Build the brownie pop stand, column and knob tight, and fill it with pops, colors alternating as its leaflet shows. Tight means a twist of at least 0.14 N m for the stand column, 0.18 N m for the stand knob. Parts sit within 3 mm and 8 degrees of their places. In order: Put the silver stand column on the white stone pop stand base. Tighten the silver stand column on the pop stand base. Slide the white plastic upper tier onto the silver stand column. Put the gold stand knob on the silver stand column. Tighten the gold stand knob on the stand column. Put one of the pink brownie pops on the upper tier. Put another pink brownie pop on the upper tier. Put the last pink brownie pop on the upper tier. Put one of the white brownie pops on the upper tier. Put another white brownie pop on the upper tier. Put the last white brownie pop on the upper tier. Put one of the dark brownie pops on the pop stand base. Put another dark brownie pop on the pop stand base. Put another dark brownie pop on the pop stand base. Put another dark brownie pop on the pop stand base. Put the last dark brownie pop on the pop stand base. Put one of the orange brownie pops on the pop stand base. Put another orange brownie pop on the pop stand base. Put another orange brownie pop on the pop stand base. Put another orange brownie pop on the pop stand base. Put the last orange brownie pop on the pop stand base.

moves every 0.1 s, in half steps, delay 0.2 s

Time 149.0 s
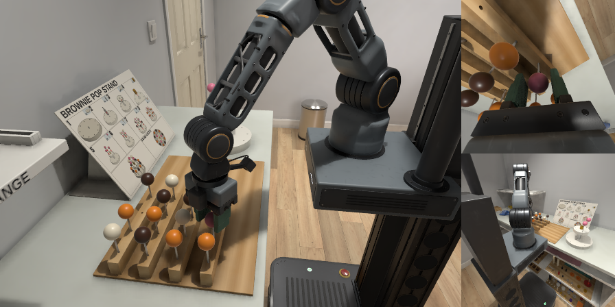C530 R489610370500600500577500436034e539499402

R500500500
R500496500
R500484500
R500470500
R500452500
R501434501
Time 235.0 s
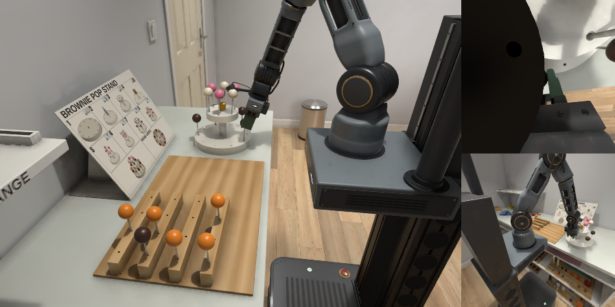C530 R514610492469595501517504599032e557488462

hold
hold
hold
hold
R501496501501500499500
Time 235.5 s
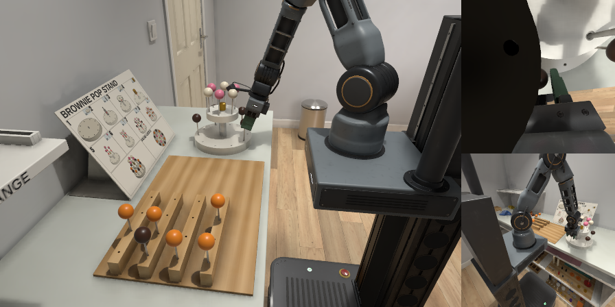C530 R514610493469595501517505598042e557489462

R500486503507500499500
R499474501510500499500
R500464500
R497456491
R489452474500502500500
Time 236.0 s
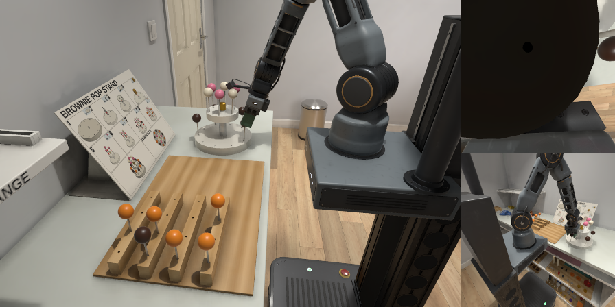C530 R514606493469595505517500599042e559486458

R476458446500506500500
R462474414500508500500
R452488393499510501500
R448494383497512500500
R450496382497512500500
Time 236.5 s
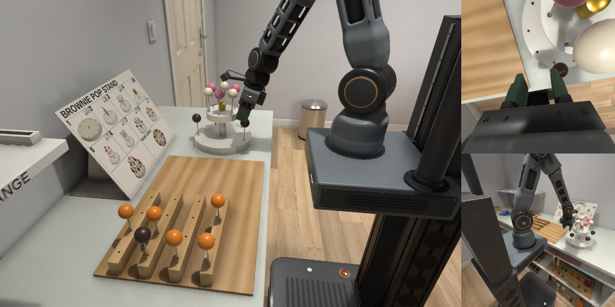C530 R507597477470595507522500598042e563481446

R448496380499510501500
R448494380499510501500
R448494380497510500500
R448496380497512500500
R448498380497512500500
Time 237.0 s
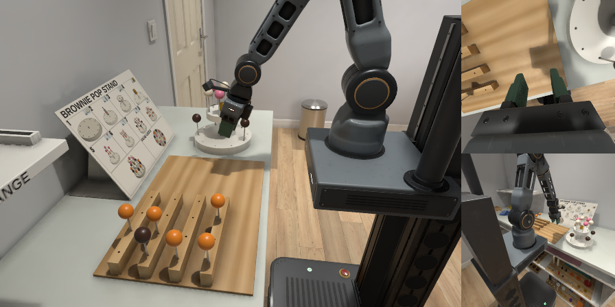C530 R494596447471595510531500595042e560481435

R448496380499512501500
R450496382499510499500
R450496382499510499500
R450498382497510500500
R450498382499512501500
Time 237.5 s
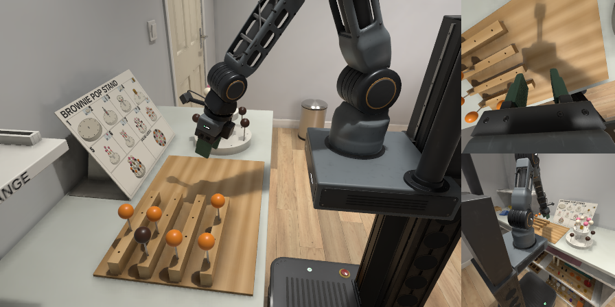C530 R480594416472595513541499591042e551485423

R450496382497512500500
R448496383499510499500
R450496384500510500500
R450496384500510500500
R451496383499510501500
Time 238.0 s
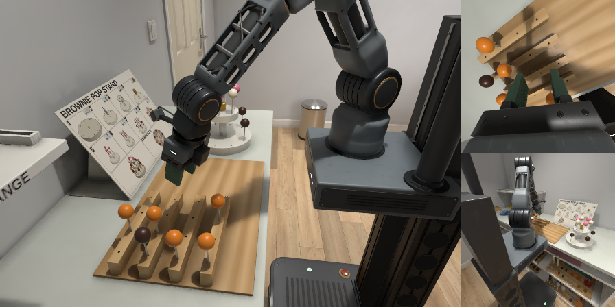C530 R467593386473595516550499587042e541495409

R453500390497510500500
R461512407499508501500
R470524432499506501500
R485530464
R495528489
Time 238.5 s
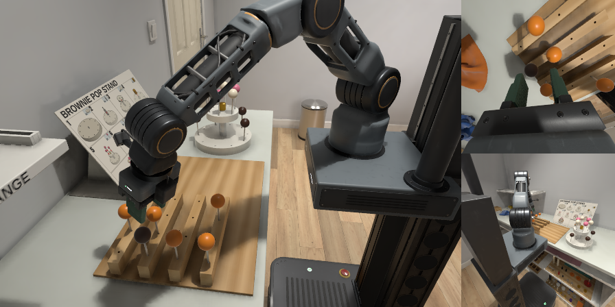C530 R456595360475595518557500582042e532511395

R497520500500500500500
R499510501
hold
hold
R500500500
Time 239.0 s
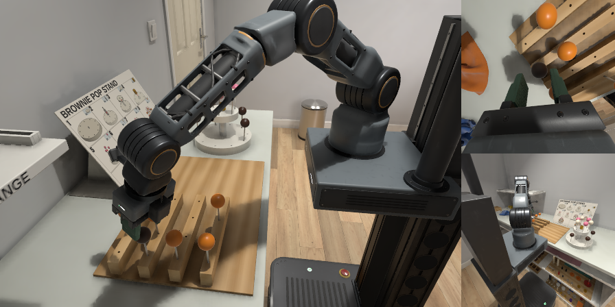C530 R456600358475595518557500582042e530514393

hold
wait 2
R500522503
R500542503
R499552501
R500544500500500500488
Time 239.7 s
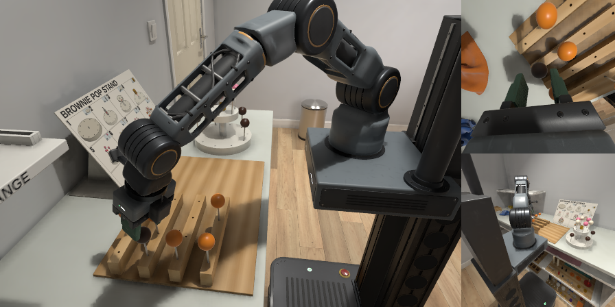C530 R456603359475595518557500582042e529516392

R500526500
R500510500
R500500500
hold
hold
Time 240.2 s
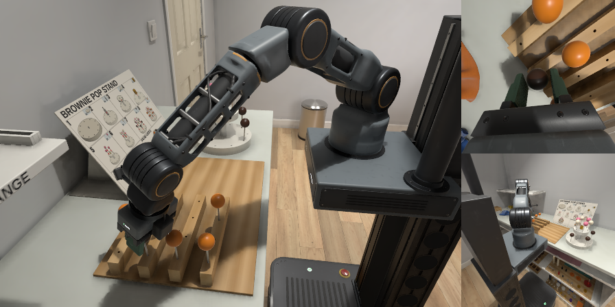C530 R455610359475595518557500582038e528519391

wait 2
R500496500500500500496
R500484500
R500468500
R500450500
R500436500
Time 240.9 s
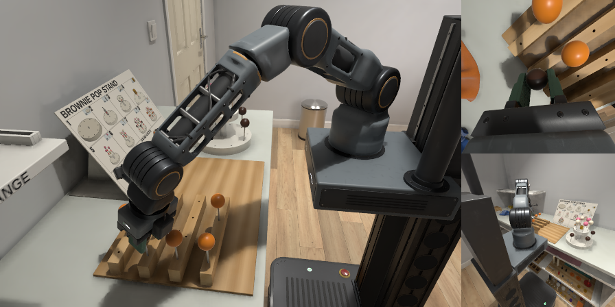C530 R456608359475595518557500582032e529518392

R500412500
R501392504
R504380518500502500500
R509386541500506500500
R518418577500512500500
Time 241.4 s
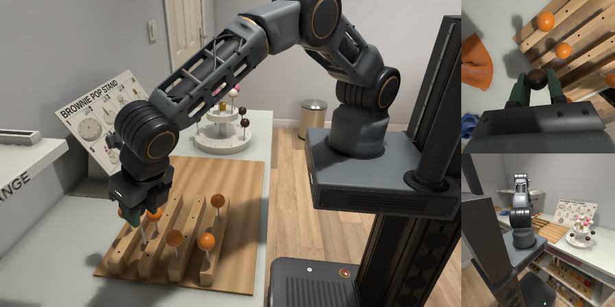C530 R456586359474595518557500582032e534507396

R523458608500516500500
R527498626501518499500
R529522631501518499500
R529532631501518499500
R529532631500518500500
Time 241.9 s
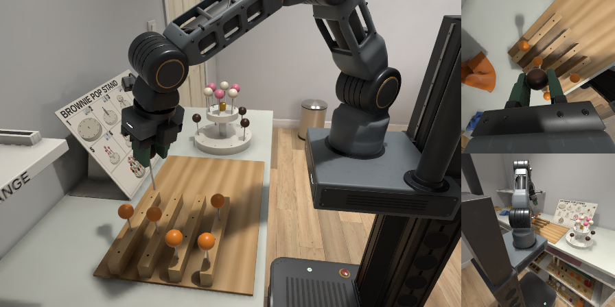C530 R461573383477595520567500575032e543493411

R527530629500520500500
R529530628500520500500
R530530629501518499500
R530530629501518499500
R529530631500518500500
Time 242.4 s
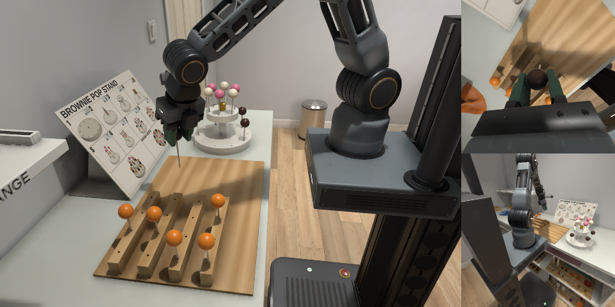C530 R469582417481595524578501562032e547487423

R527530629501518501500
R527530629503518500500
R529530628501518499500
R530530629500520500500
R529530628501518501500
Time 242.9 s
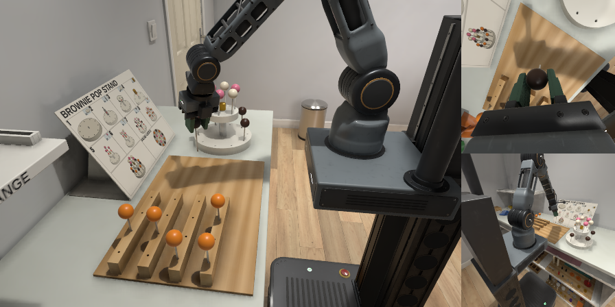C530 R476589450485595527587500549032e548486435

R526530622503516500500
R522532606501516499500
R514532570
R505532531
R500524508
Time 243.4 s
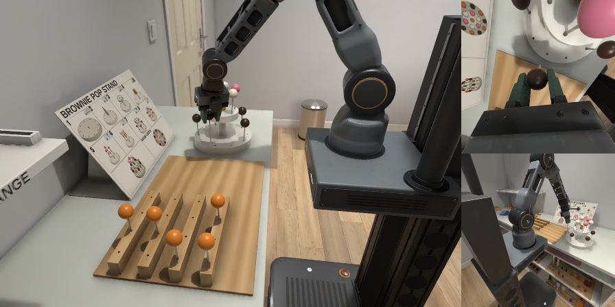C530 R483598480489595528594500535032e544490447

R499514501501502501500
R499506501
R500502500
hold
hold
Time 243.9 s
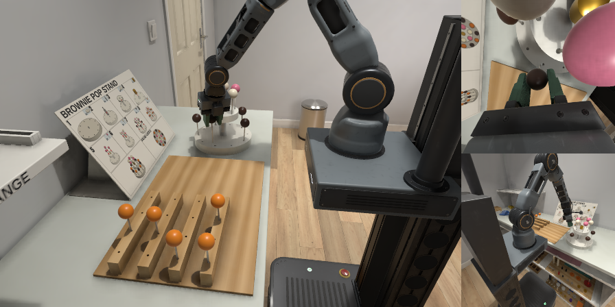C530 R484602483489595529594500534032e542491448

hold
R503500500
R506502500
R507504502
R507506502
R506506500
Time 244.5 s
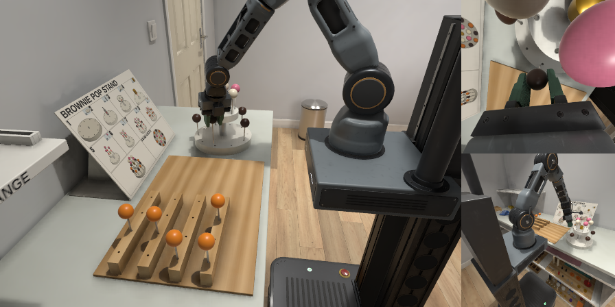C530 R485602483489595529594500534032e542491448

R504506501501500501500
R503506500
R503506500
R503508500
R501510501
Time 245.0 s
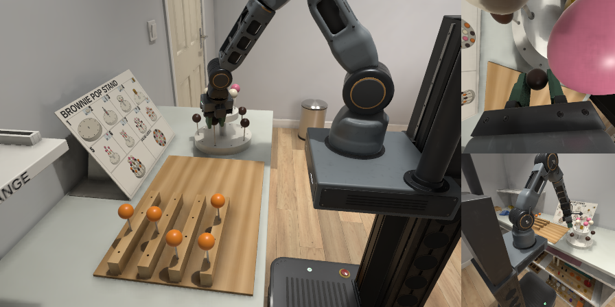C530 R486604483488595530594501534032e542491448

R500512500
R499512499
R500512500
R501510499
R501510499501500501500
